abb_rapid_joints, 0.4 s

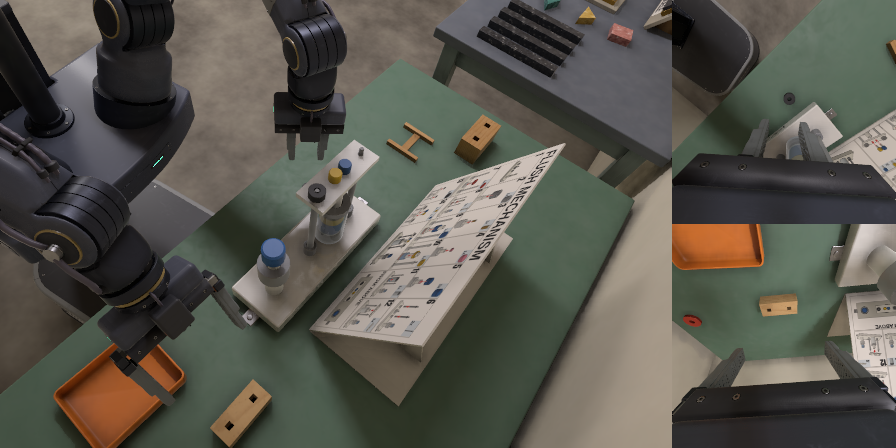R joints -31 20 -29 104 -34 29 34, 553 -227 184, 56 -8 -83, 15 99 0, 110. L joints -8 28 8 95 -26 65 -28, 471 155 140, 0 0 -100, 82 57 0, 40. Torso joints 405. Base. Camera 714 -297 758, -17 49 -86, 86 50 11
T_ROB_R: MoveAbsJ [-30.9,20.3,-28.9,103.9,-33.6,28.6,34.3], vmax, fine, tool0;
T_ROB_R: g_MoveTo 110.0;
T_ROB_L: MoveAbsJ [-7.8,27.9,7.6,94.7,-25.6,65.3,-28.1], vmax, fine, tool0;
T_ROB_L: g_MoveTo 40.2;
Set_torso [405.2];
Set_base [0.0,0.0,0.0];

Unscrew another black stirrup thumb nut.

T_ROB_R: MoveAbsJ [-30.9,20.3,-28.9,103.8,-33.5,28.6,34.3], vmax, fine, tool0;
T_ROB_L: MoveAbsJ [-7.1,25.4,17.8,84.5,-26.4,80.8,-68.3], vmax, fine, tool0;
T_ROB_L: g_MoveTo 36.2;
